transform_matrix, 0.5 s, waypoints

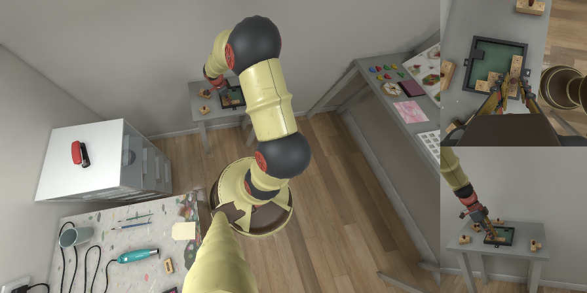R 567 -120 54, 0 -37 -93, -100 1 0, 22. Camera 29 169 817, 33 -14 -93, -39 -92 0
matrix: -0.006 -1.000 -0.001 0.567 -0.931 0.006 -0.366 -0.120 0.366 -0.001 -0.931 0.054; gripper: 0.022

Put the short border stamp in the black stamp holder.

matrix: 0.001 -1.000 -0.003 0.570 -0.935 0.000 -0.355 -0.122 0.355 0.003 -0.935 0.073; gripper: 0.023
